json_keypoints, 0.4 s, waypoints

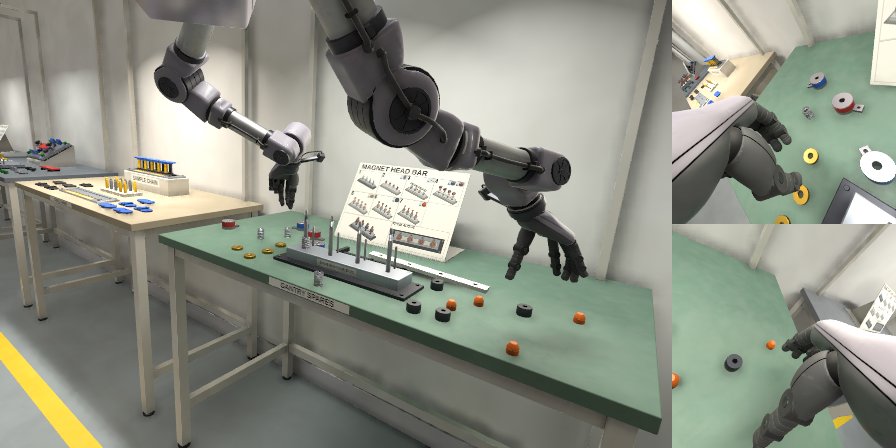R 623 9 984, 0 0 -100, 100 0 0, 96, tips 15 -12 123, 26 105 124, 5 106 125, -16 106 122, -40 102 103. L 193 574 1015, 0 0 -100, 17 -99 0, 37, tips 15 -21 124, 23 -73 125, 5 -73 126, -11 -40 66, -27 -38 59. Base. Camera 58 -614 1235, 23 95 -23, 97 -23 5
{"right": {"points": [622.5, 8.8, 1103.5, 564.5, 8.9, 983.6, 680.5, 8.9, 983.5], "thumb": [15.0, -12.0, 123.1], "index": [25.9, 105.4, 124.4], "middle": [5.0, 106.2, 125.3], "ring": [-16.1, 106.2, 121.7], "little": [-39.7, 102.0, 103.2]}, "left": {"points": [193.2, 574.7, 1134.5, 197.8, 546.1, 1014.6, 188.1, 602.7, 1014.5], "thumb": [15.2, -20.7, 124.2], "index": [22.9, -73.4, 125.4], "middle": [5.0, -72.9, 125.7], "ring": [-11.3, -40.1, 66.0], "little": [-27.1, -38.0, 59.2]}, "base": [0.0, 0.0, 0.000]}

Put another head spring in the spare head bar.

{"right": {"points": [622.7, 8.2, 1103.6, 564.7, 8.2, 983.6, 680.7, 8.2, 983.6]}, "left": {"points": [130.2, 709.7, 1066.2, 134.9, 681.1, 946.2, 125.2, 737.9, 946.2], "index": [22.6, -72.9, 125.5], "middle": [5.0, -73.0, 125.6], "ring": [-11.5, -40.1, 65.3], "little": [-27.4, -37.9, 58.7]}, "base": [0.1, -0.1, 0.000]}
